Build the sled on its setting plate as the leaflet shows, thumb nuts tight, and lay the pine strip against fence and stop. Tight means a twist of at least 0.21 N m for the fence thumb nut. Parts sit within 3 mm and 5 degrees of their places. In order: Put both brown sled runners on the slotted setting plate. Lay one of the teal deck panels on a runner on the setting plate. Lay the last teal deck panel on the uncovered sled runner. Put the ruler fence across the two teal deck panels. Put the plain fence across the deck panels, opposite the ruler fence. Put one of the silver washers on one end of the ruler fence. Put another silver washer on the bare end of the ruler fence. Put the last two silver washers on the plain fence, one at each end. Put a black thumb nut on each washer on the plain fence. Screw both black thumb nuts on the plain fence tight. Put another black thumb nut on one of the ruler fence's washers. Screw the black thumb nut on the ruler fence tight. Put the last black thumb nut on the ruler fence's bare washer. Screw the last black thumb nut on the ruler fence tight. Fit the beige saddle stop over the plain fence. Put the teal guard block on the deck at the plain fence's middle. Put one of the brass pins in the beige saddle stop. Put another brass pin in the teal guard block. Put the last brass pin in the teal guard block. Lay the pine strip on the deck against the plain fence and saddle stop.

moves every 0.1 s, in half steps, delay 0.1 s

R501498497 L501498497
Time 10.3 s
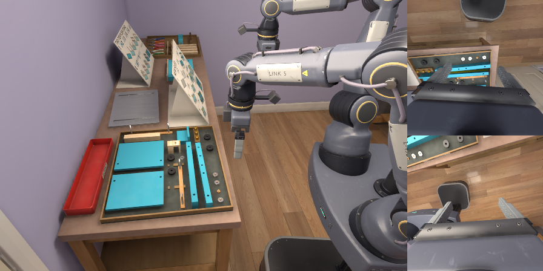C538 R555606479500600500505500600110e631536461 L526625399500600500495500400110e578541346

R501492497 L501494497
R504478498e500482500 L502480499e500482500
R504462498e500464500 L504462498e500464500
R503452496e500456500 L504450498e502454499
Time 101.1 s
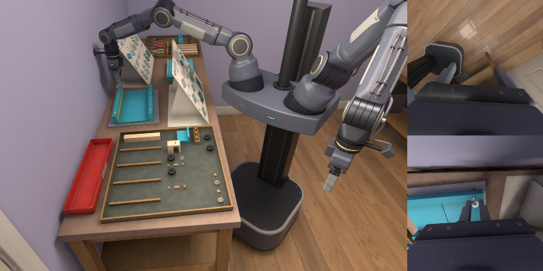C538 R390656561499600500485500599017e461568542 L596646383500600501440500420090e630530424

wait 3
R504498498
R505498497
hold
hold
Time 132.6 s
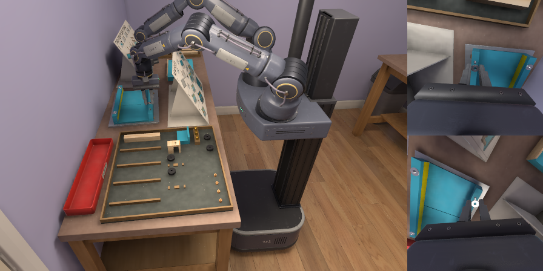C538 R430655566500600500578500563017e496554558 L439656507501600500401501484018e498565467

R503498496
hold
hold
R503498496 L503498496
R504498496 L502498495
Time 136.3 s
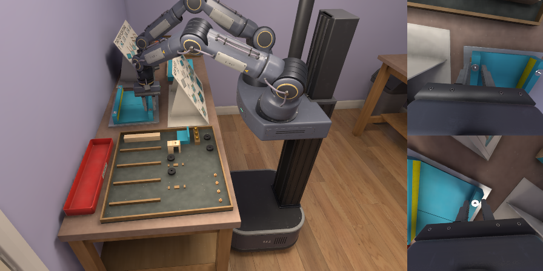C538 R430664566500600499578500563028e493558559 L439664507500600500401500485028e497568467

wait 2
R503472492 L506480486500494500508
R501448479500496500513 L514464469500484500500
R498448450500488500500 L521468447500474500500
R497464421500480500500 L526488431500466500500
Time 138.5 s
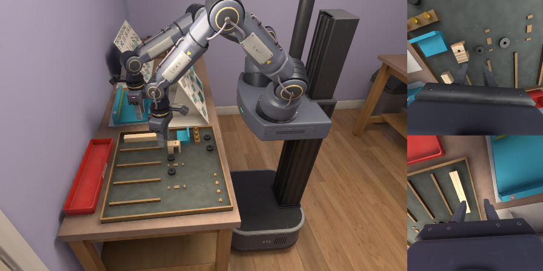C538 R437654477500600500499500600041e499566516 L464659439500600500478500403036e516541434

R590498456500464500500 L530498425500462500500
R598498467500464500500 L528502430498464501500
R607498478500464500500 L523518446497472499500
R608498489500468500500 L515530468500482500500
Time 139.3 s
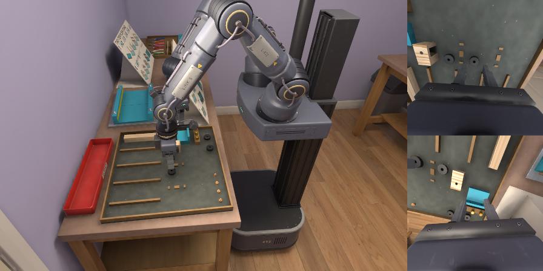C538 R479654465500600500450500587041e516545513 L472664418500600500514500401036e518542425

R606514512500474500500
R595530511500476500500
R560544508502486499500
R527550505501494497500
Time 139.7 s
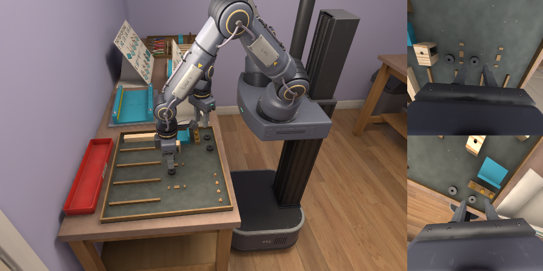C538 R501657467500600500434500575041e525538512 L472664418500600499513499401036e518542425

R508534503499498498500
R504510503
L504498503
hold
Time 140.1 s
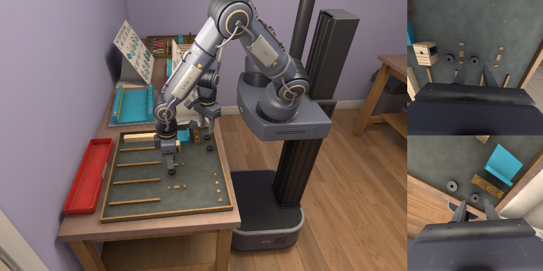C538 R505664468500600500432500574041e524542509 L472664418500600499513499401036e518542426

hold
hold
L502498504
R500498504
L502498504
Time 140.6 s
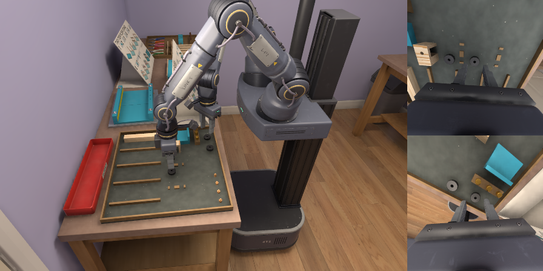C538 R505664468500600500432500574041e524541509 L472664418500600499513499401036e518542426

hold
hold
R503518501 L501518502
R504536503501498502500 L499536503
R502540504 L499540503502500499500
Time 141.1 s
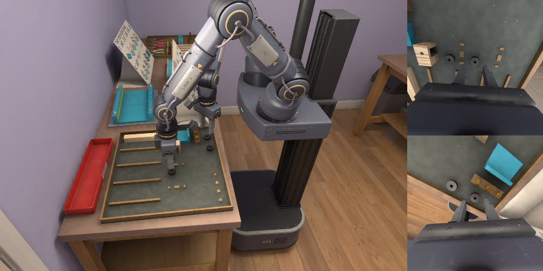C538 R505666468500600500432500574041e523542508 L472665418500600499513499401036e517543426

R503536501 L501534502
R503530501 L503530501
R501522502 L501522502
R502512504 L502512504
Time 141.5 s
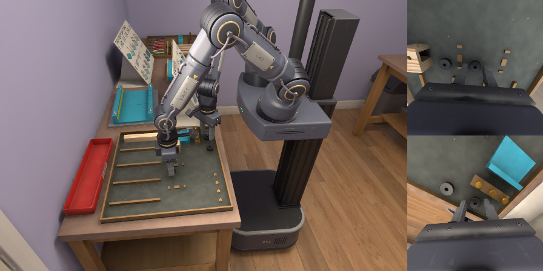C538 R505674468500600501432499573041e522548504 L472674418501600500513500401036e513548424

hold
L503498501
R503498501498500501479 L503498501500500500484
hold
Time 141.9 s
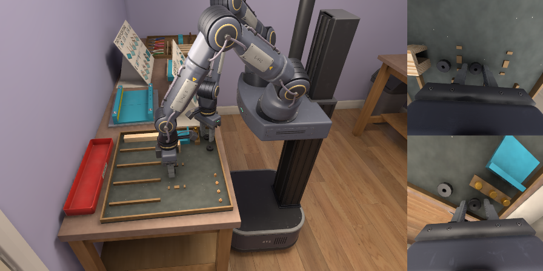C538 R505676469500600501432499573041e521549503 L472675418501600500513500401036e512550424

R501498502
hold
hold
hold
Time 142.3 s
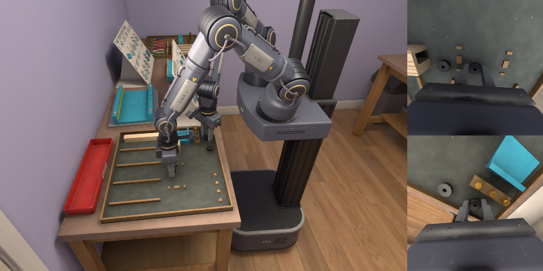C538 R505676468500600500432500573028e521548503 L472676418501600500513500401028e512550424

hold
hold
R501474502
R501448502
R503432501
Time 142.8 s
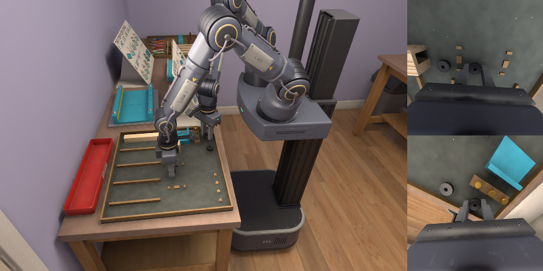C538 R505672468499600500432500573028e522547504 L472675418501600500513500401028e512550424

R501426502
R495422503502498499500
R488418504500496500500
R482420504500494500500
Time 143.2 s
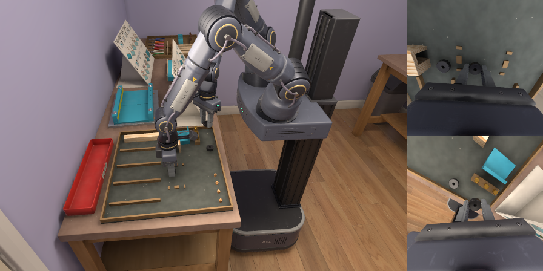C538 R504656468500600500431500572028e526538512 L472676418501600500513500401028e512550424

R473418504500492500500 L501494502
R461420506500488500500 L501474502
R449424510500484500500 L501450502
R435430512500480500500 L503434501
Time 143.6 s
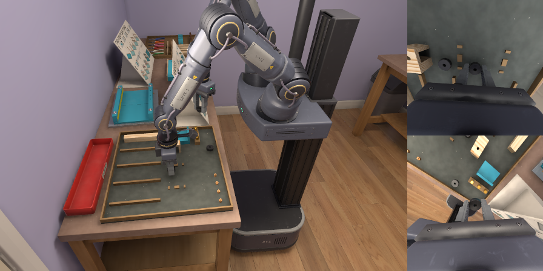C538 R496639469500600500426500567028e527531522 L472672418501600500513500401028e513548424

R422438514500476500500 L504428503
R408448517500472500500 L500426504
R402456519500470500500 L499426507500498500500
R401464529501468502500 L497422513500496500500
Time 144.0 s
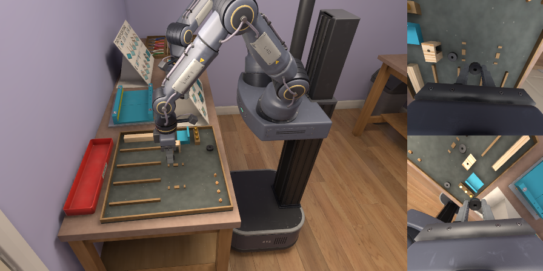C538 R478626472500600500414500551028e521532529 L472657419500600500514500401028e521539426

R403472539501466502500 L495422521500492500500
R406480553500462500500 L490424534500488500500
R413490563500462500500 L485428547500484500500
R424500576499462503500 L480438563499480498500
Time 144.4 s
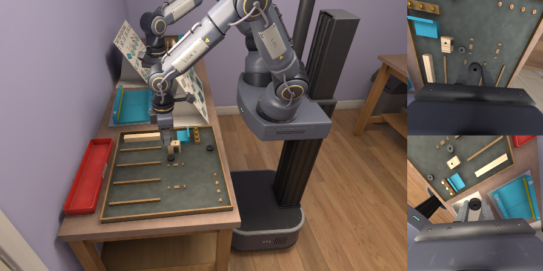C538 R457621481500600500404500527028e512539533 L470640424500600500521500402028e529532429

R435508586499462503500 L476450577499476498500
R446518594500464500500 L470466588500472500500
R453526599500464500500 L466478597501466502500
R465532600501466502500 L466492602500464500500
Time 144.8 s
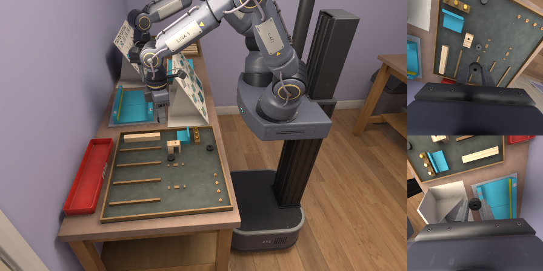C538 R443623500500600500400500499028e505543543 L463631441501600500539500408028e530529437

R475536602501468502500 L466496606500464500500
R483542605500470500500 L466498606500464500500
R485542605500470500500 L465500605501464502500
R486542603501470502500 L465500605501464502500
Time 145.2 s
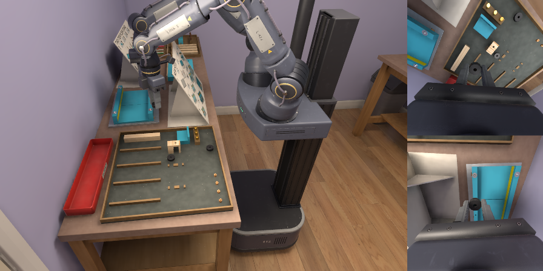C538 R437632522500600500403500475028e502545555 L455630463501600500563499422028e523532451

R486542598500472500500 L466498602500466500500
R487542600500472500500 L464500603500466500500
R487544600500472500500 L464504603501464502500
R487544600501472502500 L465516600501464502500
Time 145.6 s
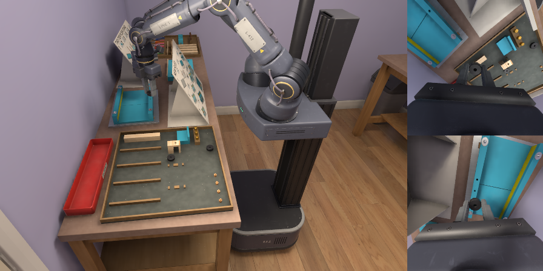C538 R433642544500600500411500455028e500549568 L447631486501600499581499441028e516539466

R487542600501472502500 L468532594501468502500
R490534583501478502500 L475560575501474502500
R493524559500484500500 L484580553501482502500
R497512530502490499500 L492578524501490502500
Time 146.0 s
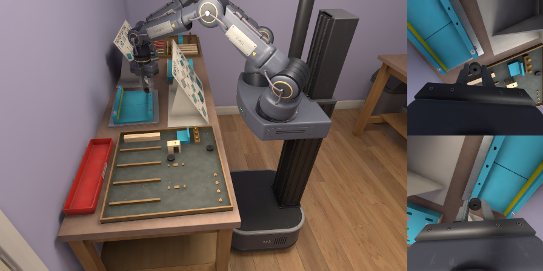C538 R430651564500600500420499439028e499555578 L440641505501600499592499461028e510551479

L497564508
L500534500503498501500
hold
L504498498500500500500
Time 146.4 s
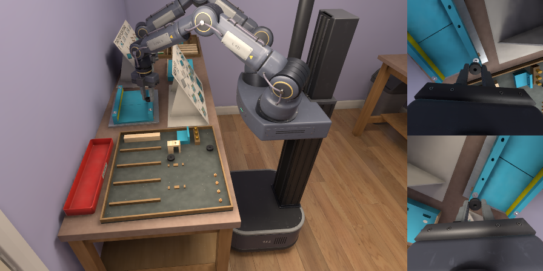C538 R430652566500600500422500437028e499557580 L439652507500600500593500464028e506559483

hold
hold
hold
R503496496 L502498495
R504496494
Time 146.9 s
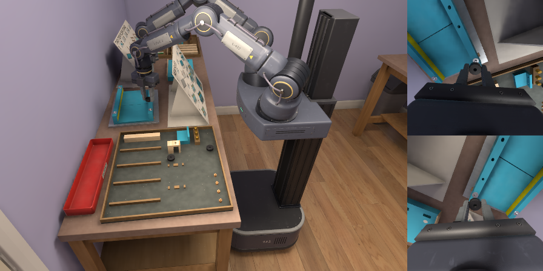C538 R430652566500600500422500437028e499557580 L439652507500600500593500464028e506559483

L502498495
hold
R502498499
hold
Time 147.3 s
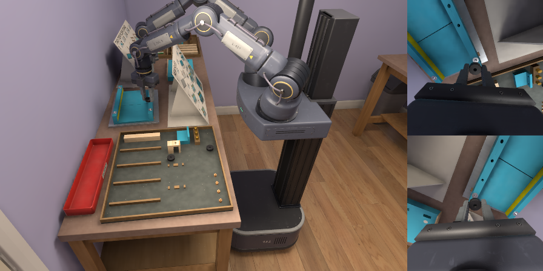C538 R430651566500600500422500437028e499557580 L439652507500600500593500464028e506559483

R502500499
R502504499
R504508498 L504500498
R504508498501500502500 L505506497
R502508499 L505508497
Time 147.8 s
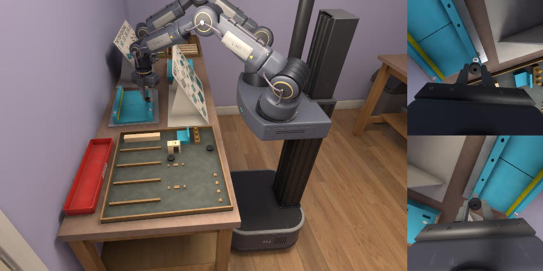C538 R430653566500600500422500437028e498558580 L439652507500600500593500464028e506559483

R502508499 L504510498
R502508499 L502510499
R504508498 L502510499
R503508496 L504510498
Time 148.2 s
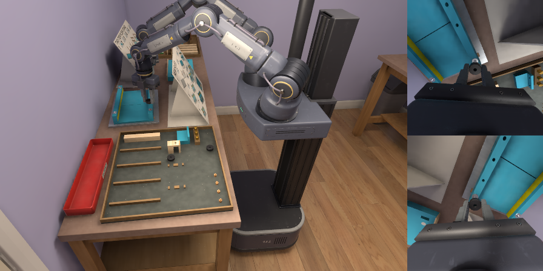C538 R430655566499600501422500437028e498558580 L439654507500600500593500464028e505560483

R501510497 L504510498
R502508499 L503510496
R502508499 L501510497
R502508499 L502508499
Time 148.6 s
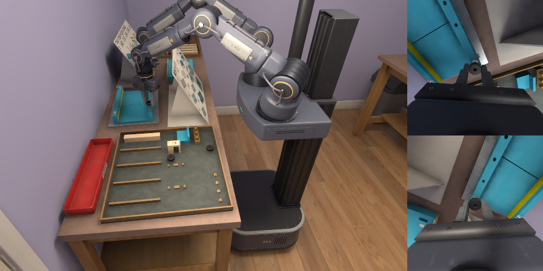C538 R430657566499600501422500437028e497560580 L439657507501600500593499464028e505561483

R502508499 L502508499
R502508499 L504510498
R504508498 L504510498
R504508498 L504510498
